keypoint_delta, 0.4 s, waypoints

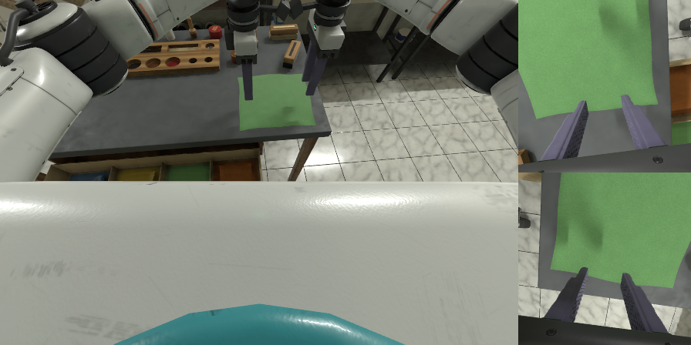R 154 379 472, 0 100 0, -10 0 100, 51. L -34 379 453, 0 100 0, 9 0 -100, 52. Base. Head 0 66. Camera 1253, 0 91 41, 100 0 0

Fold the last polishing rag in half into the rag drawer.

R493558519501501495500501504 L499556525501501496498501504 B500500500
